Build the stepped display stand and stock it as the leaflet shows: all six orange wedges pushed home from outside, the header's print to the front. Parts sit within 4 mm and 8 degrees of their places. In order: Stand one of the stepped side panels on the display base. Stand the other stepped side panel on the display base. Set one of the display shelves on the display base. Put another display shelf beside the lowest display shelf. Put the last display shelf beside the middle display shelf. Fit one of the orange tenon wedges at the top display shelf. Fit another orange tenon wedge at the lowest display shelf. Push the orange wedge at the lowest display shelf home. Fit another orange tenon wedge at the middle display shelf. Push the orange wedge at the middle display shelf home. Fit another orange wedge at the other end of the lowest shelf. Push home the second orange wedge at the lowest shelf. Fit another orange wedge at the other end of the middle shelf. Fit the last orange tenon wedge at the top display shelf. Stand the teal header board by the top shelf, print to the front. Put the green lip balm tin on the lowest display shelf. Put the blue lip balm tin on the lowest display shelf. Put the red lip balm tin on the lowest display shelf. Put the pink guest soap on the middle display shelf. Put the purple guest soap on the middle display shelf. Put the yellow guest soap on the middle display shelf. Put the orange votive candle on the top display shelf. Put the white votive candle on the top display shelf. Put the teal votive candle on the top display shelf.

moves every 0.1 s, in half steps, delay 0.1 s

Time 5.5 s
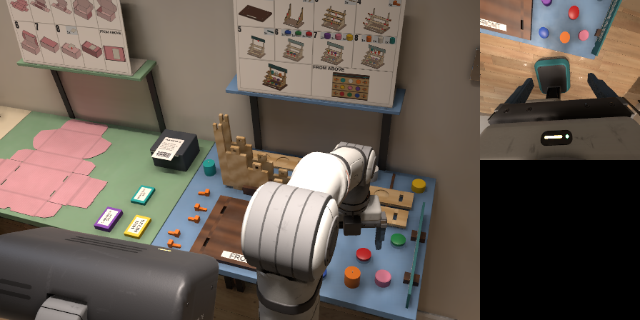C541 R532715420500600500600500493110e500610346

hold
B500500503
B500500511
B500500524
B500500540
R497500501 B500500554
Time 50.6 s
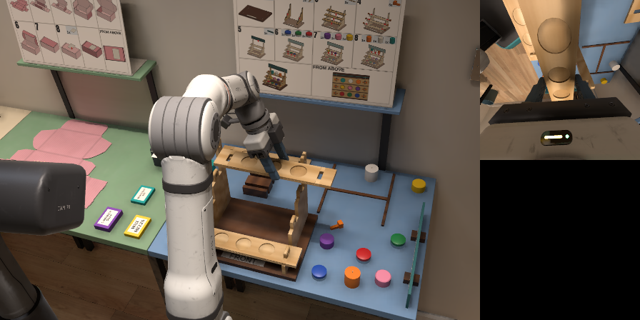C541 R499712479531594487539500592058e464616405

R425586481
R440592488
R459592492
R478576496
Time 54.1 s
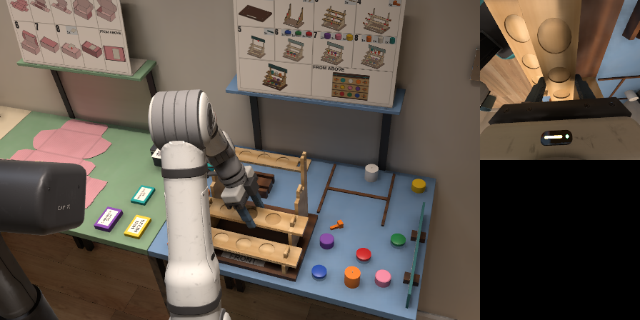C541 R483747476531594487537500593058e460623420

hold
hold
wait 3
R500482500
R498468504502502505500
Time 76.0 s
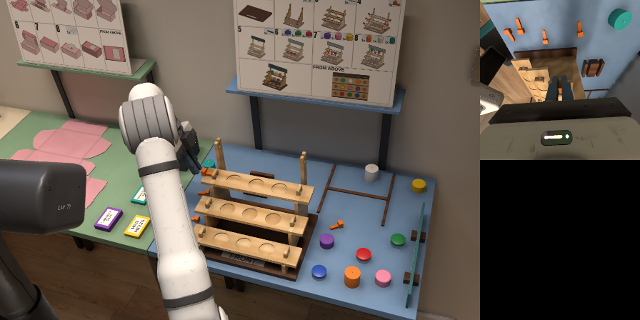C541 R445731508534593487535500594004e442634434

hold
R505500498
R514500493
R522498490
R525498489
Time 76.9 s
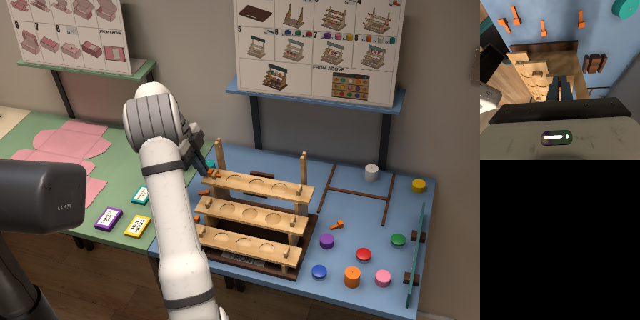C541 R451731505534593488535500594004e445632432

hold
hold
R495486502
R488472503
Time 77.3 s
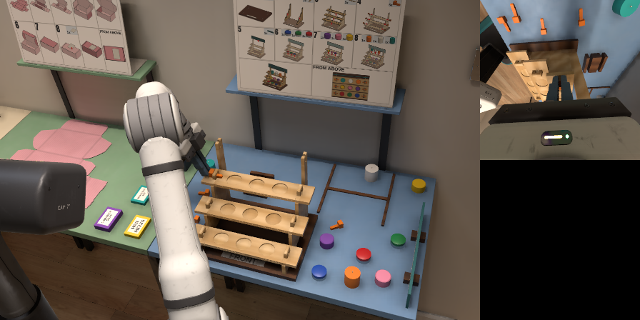C541 R452731505534593487535500594004e445632432

R479470497
R472482485
R459502470500498500500
R447522458500498500523
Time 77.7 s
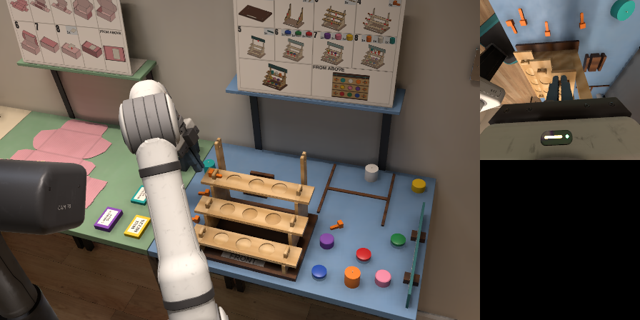C541 R447726504534593488534500594004e444630430

R438544447
R436558444
R438568443500498500500
R442574445
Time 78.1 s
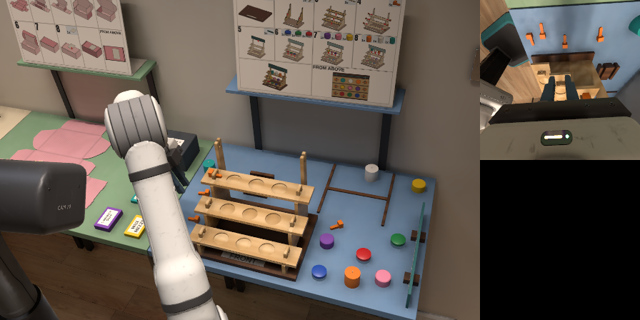C541 R435736493535593488533500594023e439629427

R448580450
R453582454
R458580461
R465574466499498502500
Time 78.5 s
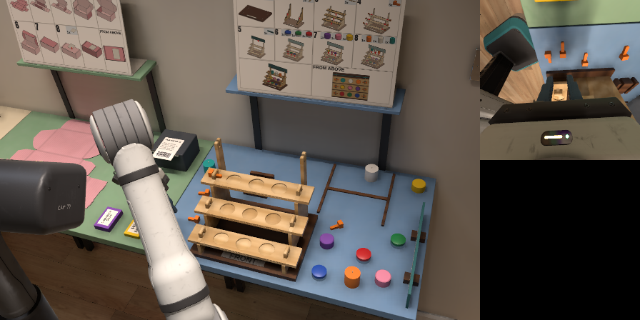C541 R424752483535593488533499595027e431632428

R476562476
R485546484
R494524493500500500500
hold
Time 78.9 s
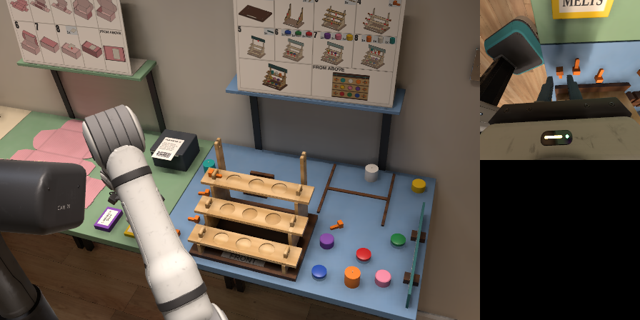C541 R420764479535593488532500595027e426637432

R500500500
hold
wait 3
R500510500
R500520500
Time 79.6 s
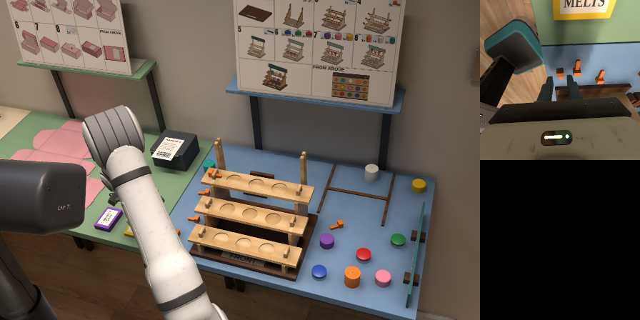C541 R420764479535593488532500595027e425638432

R500528500
R501528503
R502524501
R500518500500498500500
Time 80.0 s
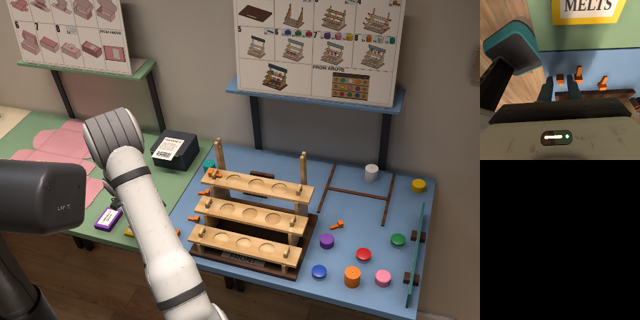C541 R420769479535593488532500595027e424641435

R500508500
hold
R500500500
R500500500500500500473
hold
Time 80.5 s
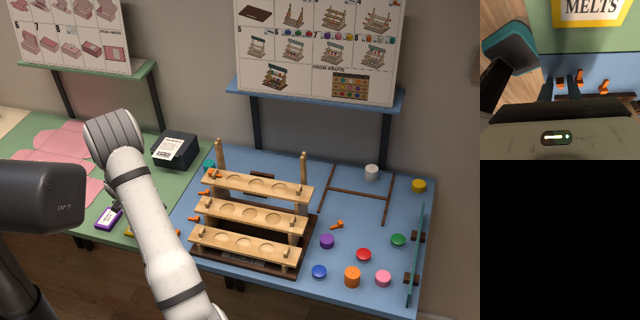C541 R420771479535593489531500595027e424642436

hold
hold
hold
hold
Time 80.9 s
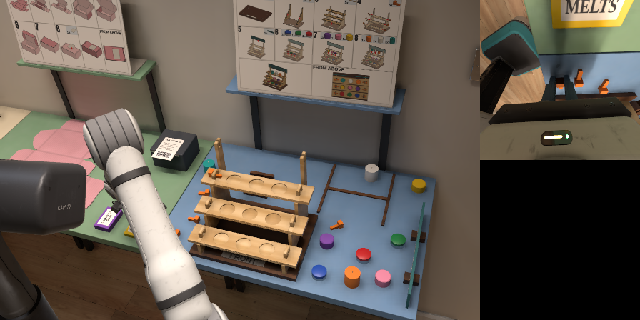C541 R420771479535593489531500595015e424642436

R500492500
R500482500
R500468500
R500460500
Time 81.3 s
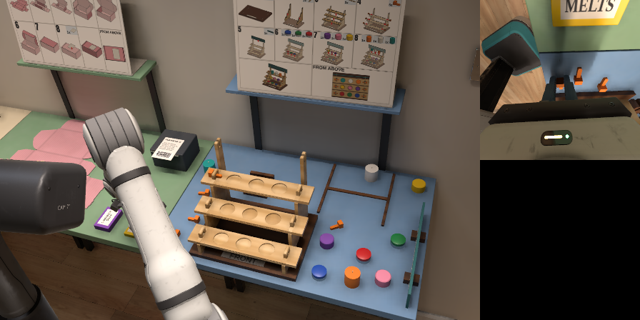C541 R420769479535593489531500595015e424641435

R500460500
R501470498
R500482500
hold
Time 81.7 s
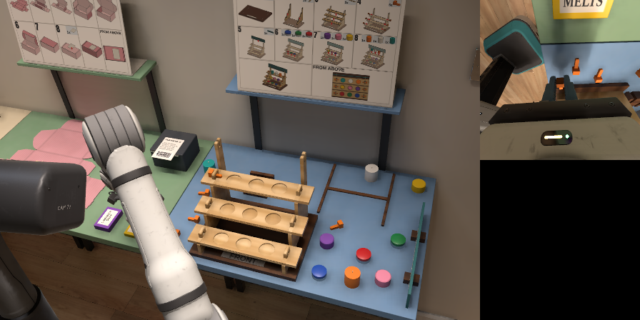C541 R420762479535593489531500595015e426637432

R500498500
hold
hold
R513482500500502500500
R529466498500504500500
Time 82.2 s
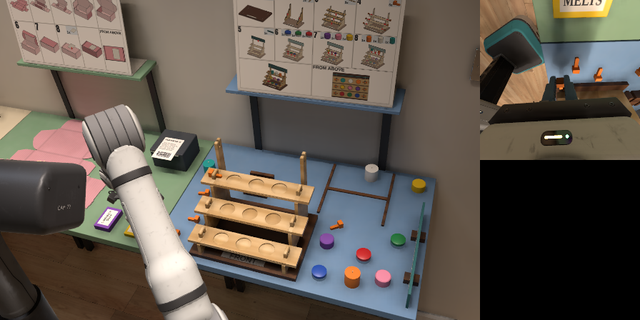C541 R420762479535593489531500595015e426637431

R554458498500508500500
R567466498500510500500
R563486498500508500500
R548502496
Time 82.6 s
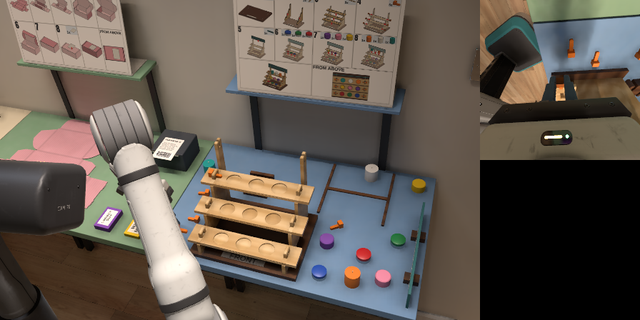C541 R429755479534593487535500594015e433632428

R524508496
R509502500
hold
hold
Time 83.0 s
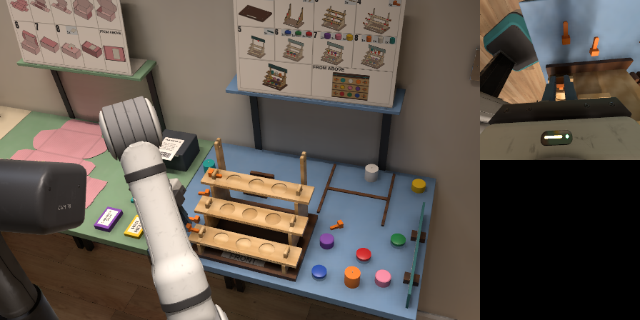C541 R436755479534593487537500593015e436631428

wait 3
R503502497
R509504495
R509504495
R505504498
R500504500
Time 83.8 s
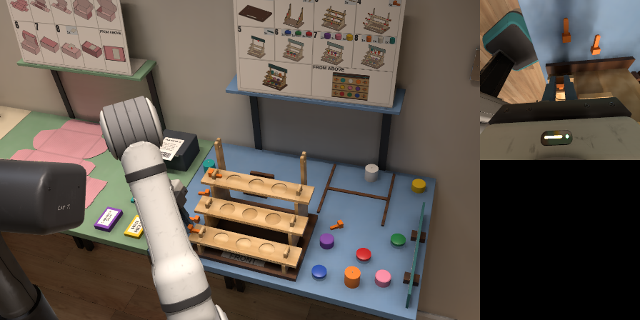C541 R437756478534593487537500593015e436631428

R500504500500500500515
R500502500500500500506
hold
hold
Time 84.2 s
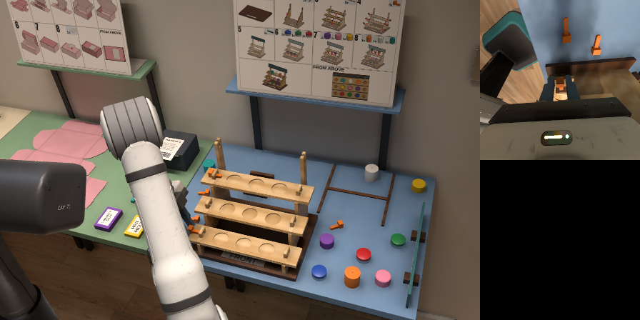C541 R437757478534593487537500593026e436631428

hold
hold
R492500503
R486498507
R484498506
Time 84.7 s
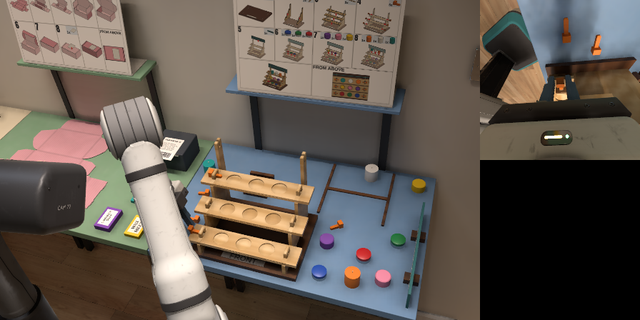C541 R437757478534593487537500593021e436631429

R487498505
R492500503
hold
hold
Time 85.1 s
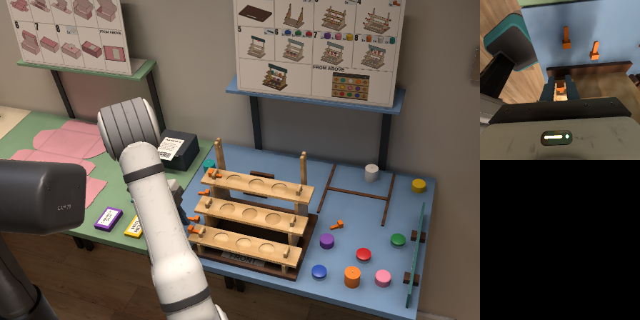C541 R434756479534593486537500593021e435632429

R501498498500500500486
hold
R500500500
hold
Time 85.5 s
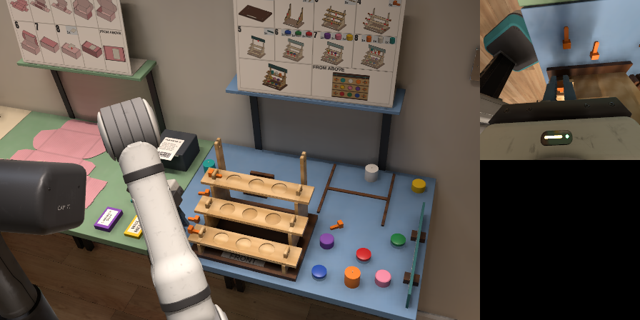C541 R434756479534593486537500593008e435632429

R502500501
R509500495
R519500491
R525500489
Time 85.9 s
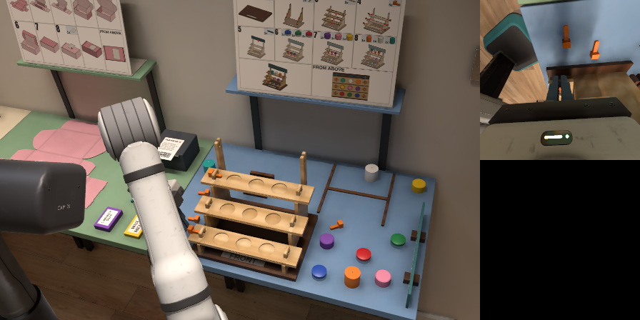C541 R435757479534593486537500593004e435632429

R523498489
R519498491
R516498494
R511500496
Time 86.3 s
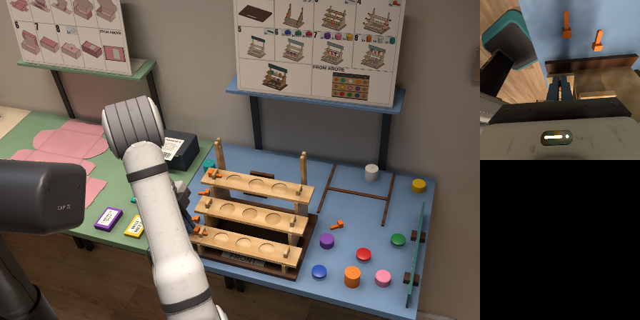C541 R439756477534593486537500593004e437630428

hold
hold
hold
R493482501
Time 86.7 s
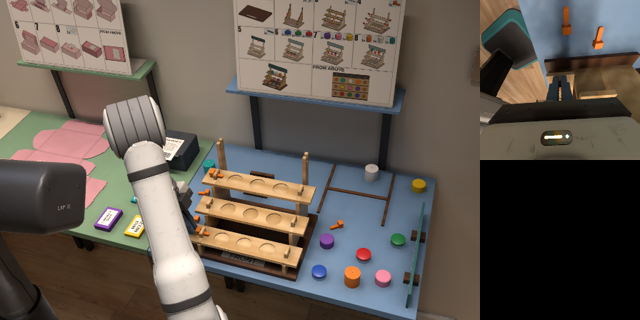C541 R440756477534593486537500593004e438630428

R487468505501500503500
R483466508505500513500
R482482510509500524500
R473510521513500534500
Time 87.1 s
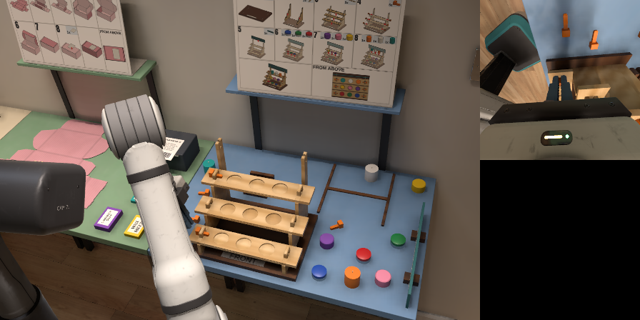C541 R438751478529595488537500593004e439628425

R460534534516500542500
R454556543517500545500
R457562542518500543523
R470548528515500534500
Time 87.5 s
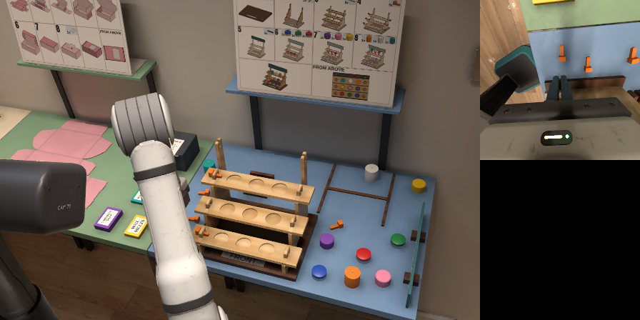C541 R430759484501600498536501593004e442628426

R484528515511500525500
R494512504
R498504499502500505500
hold
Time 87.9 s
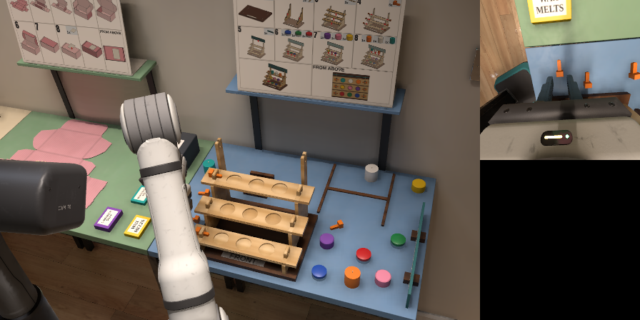C541 R427764487487599504536500593027e444631430

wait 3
R500500500
hold
hold
R500510500
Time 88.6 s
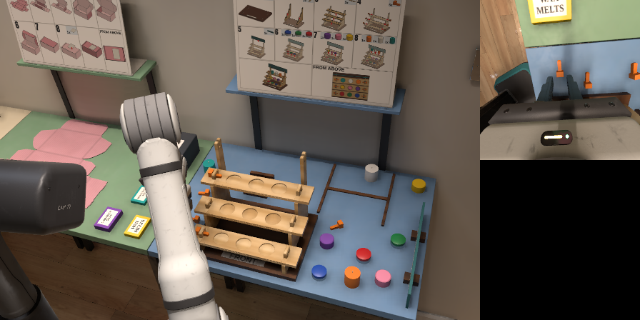C541 R426764487487599505536500593027e445631430

R502522501500502500500
R502530501
R500530500
R500524500
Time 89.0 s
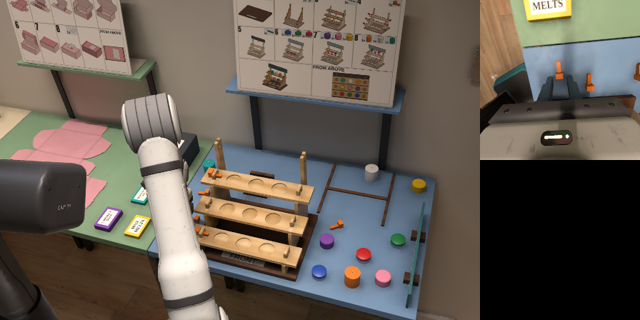C541 R427769487487599505537501593027e444633433

R498518499502502501500
R500510500
hold
hold
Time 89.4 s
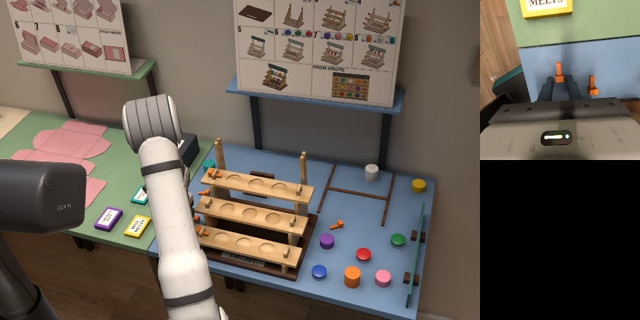C541 R427772487487599506538500593027e444635435

R500498500500500500473
hold
hold
hold
hold
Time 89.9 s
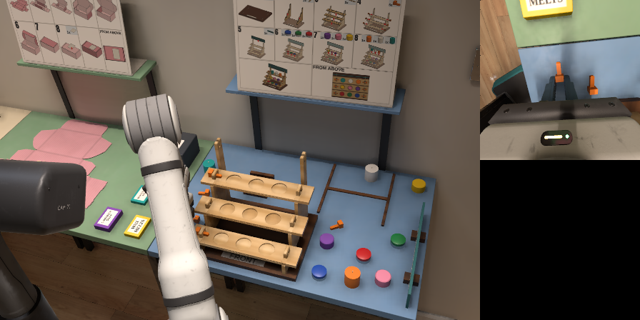C541 R427772487487599506538500593015e444635435

hold
R500498500
R500488500
R500474500
R500462500
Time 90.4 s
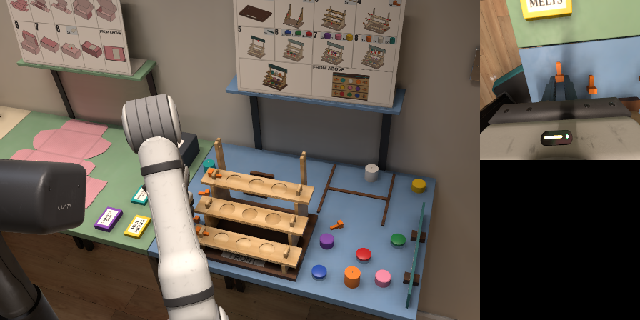C541 R426770487487599506538500593015e444634434

R500460500
R500466500
R500476500
hold
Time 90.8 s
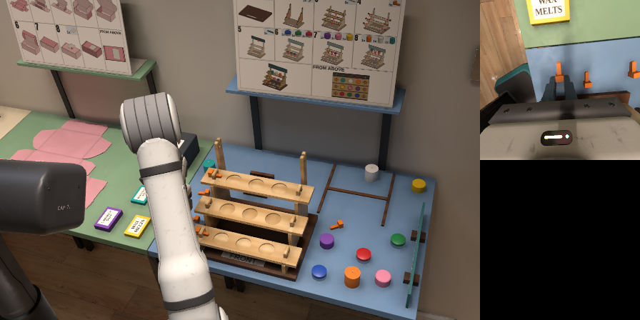C541 R427763487487599506538500593015e445630430

hold
hold
hold
hold
R500496500500510500500
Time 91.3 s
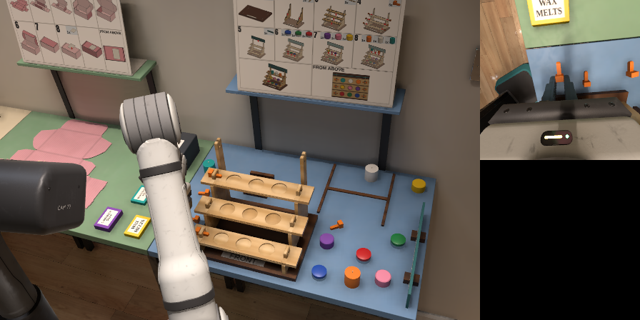C541 R426762487487599506538500593015e445630429

R502490501500522500500
R501484503500536500500
R503478503500546500500
R504472506500552500500
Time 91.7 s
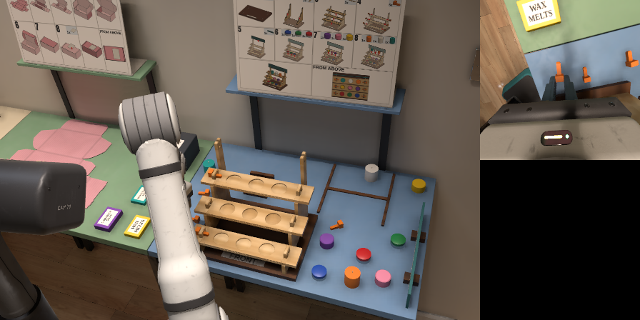C541 R427760488488599508554500584015e445629427

R507470508500556500500
R509470509500558500500
R511470509500558500500
R513470510500558500500
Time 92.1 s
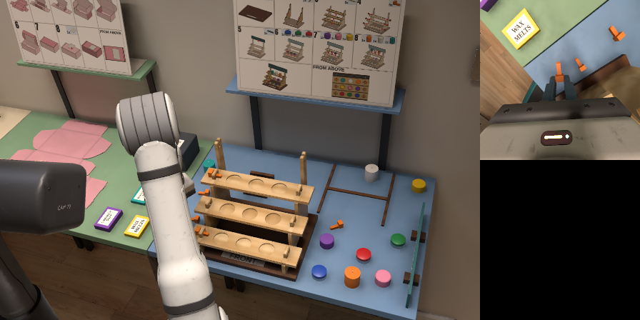C541 R428754489492599512582500557015e445626423

R515472511500558500500
R516474509498558499500
R518476508498558499500
R518476508500558500500
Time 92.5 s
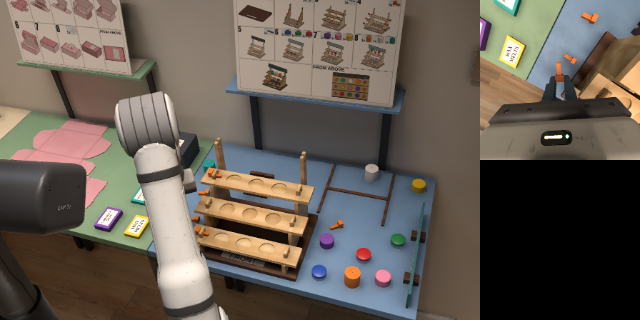C541 R431749491497599514598500520015e446624420

R518478508500558500500
R516482508500558500500
R516484508500558500500
R515486507500558500500
